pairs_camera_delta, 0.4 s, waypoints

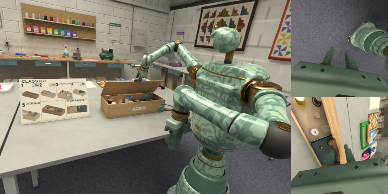R -62 -148 1315, -38 56 73, -34 -82 46, 30. L 119 196 658, -11 94 31, 71 -15 69, 36. Base. Camera 1368, 10 -95 -31

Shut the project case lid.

R: position x=+13 y=+36 z=-15 rotation rx=+2.1 ry=-0.2 rz=+1.4 grip=-1 | L: position x=+0 y=+0 z=+0
